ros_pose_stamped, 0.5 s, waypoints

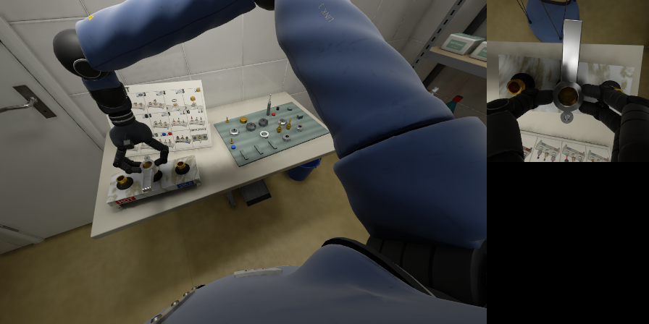R 587 200 117, -18 1 -98, -7 100 3, 40, tips 0 -33 159, 15 30 161, -15 29 159. Base. Camera 131 -23 592, 62 -18 -77, -28 -96 0
pose: {position: {x: 0.5865, y: 0.1997, z: 0.1174}, orientation: {x: 0.037, y: -0.995, z: -0.011, w: 0.090}}
gripper: {position: 0.0399}
thumb: {thumb_x: 0.0000, thumb_y: -0.0331, thumb_z: 0.1588}
index: {index_x: 0.0152, index_y: 0.0301, index_z: 0.1606}
middle: {middle_x: -0.0152, middle_y: 0.0285, middle_z: 0.1595}
base: {forward: 0.0000, left: 0.0000, turn_left: 0.000}

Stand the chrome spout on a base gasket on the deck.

pose: {position: {x: 0.5858, y: 0.1992, z: 0.1042}, orientation: {x: 0.037, y: -0.995, z: -0.011, w: 0.091}}
gripper: {position: 0.0252}
thumb: {thumb_x: 0.0000, thumb_y: -0.0208, thumb_z: 0.1544}
index: {index_x: 0.0152, index_y: 0.0163, index_z: 0.1539}
middle: {middle_x: -0.0152, middle_y: 0.0190, middle_z: 0.1558}
